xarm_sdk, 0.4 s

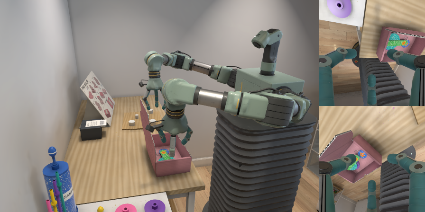R 531 -165 210, 0 20 -98, -97 -24 -5, 70, tips 0 -43 147, 37 21 147, -37 22 146. L 559 234 218, -6 -26 -96, 64 -75 16, 67, tips 0 41 144, 36 -20 143, -36 -21 143. Base. Camera 781 949 677, -22 -90 -38, -97 23 -1
right.set_servo_cartesian([530.7, -165.0, 210.4, -177.3, 11.1, -75.6])
right.set_gripper_position(417)
right.move_thumb(0.0, -42.7, 146.6)
right.move_index(37.0, 21.1, 146.8)
right.move_middle(-37.4, 21.7, 146.3)
left.set_servo_cartesian([558.5, 234.4, 217.6, 170.3, 11.9, 38.2])
left.set_gripper_position(398)
left.move_thumb(0.0, 41.2, 143.7)
left.move_index(35.9, -20.4, 143.5)
left.move_middle(-35.7, -20.8, 143.4)
base.move(0.0, 0.0, 0.0)

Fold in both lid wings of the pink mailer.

right.set_servo_cartesian([594.8, -166.1, 217.1, -171.1, 11.4, -39.3])
right.set_gripper_position(416)
right.move_thumb(0.0, -42.6, 146.6)
right.move_index(37.4, 21.2, 146.8)
right.move_middle(-37.5, 21.8, 146.3)
left.set_servo_cartesian([608.9, 188.8, 217.8, 169.5, 11.6, 31.5])
left.set_gripper_position(400)
left.move_index(35.8, -20.2, 143.7)
left.move_middle(-35.2, -20.7, 143.8)
